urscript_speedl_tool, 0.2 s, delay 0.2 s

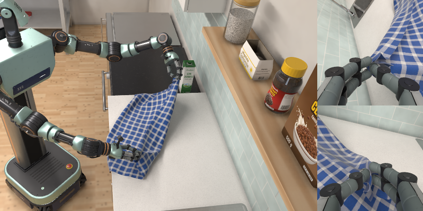R 5 1196 940, 90 38 22, 31 -22 -92, 0, tips 0 -9 146, 12 6 147, -12 7 148. L 197 1064 1383, 33 50 -80, -63 75 21, 0, tips 0 8 147, 12 -5 147, -12 -4 148. Camera 2194, 6 68 73, 100 -9 0

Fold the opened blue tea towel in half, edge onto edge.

speedl(in_tool([0.103, 0.063, -0.053, -0.09, 0.23, 0.07]), a=5) # right
rq_move(255) # right
set_thumb([0.000, 0.000, 0.000]) # right
set_index([0.000, 0.000, 0.000]) # right
set_middle([0.000, 0.000, 0.000]) # right
speedl(in_tool([0.024, -0.033, -0.008, 0.00, 0.00, 0.00]), a=5) # left
rq_move(255) # left
set_thumb([0.000, 0.000, 0.000]) # left
set_index([0.000, 0.000, 0.000]) # left
set_middle([0.000, 0.000, 0.000]) # left
